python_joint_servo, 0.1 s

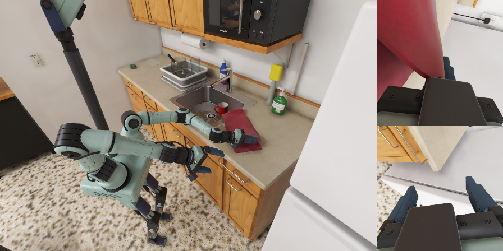R joints 16 7 26 122 -141 2 23, 477 -110 1070, 74 34 -57, 52 24 82, 94. L joints 38 89 83 87 6 -60 -16, 685 167 944, 95 14 -26, 26 4 97, 8. Torso joints 337. Camera 510 -637 1706, -18 76 -63, 98 15 -10
right.servo_j([0.285, 0.125, 0.453, 2.132, -2.466, 0.034, 0.400])
right.gripper.move(0.094)
left.servo_j([0.660, 1.549, 1.453, 1.515, 0.111, -1.046, -0.276])
left.gripper.move(0.008)
torso.move(0.337)

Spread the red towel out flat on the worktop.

right.servo_j([0.285, 0.124, 0.453, 2.132, -2.466, 0.033, 0.400])
left.servo_j([0.664, 1.545, 1.444, 1.580, 0.187, -1.134, -0.294])
left.gripper.move(0.000)
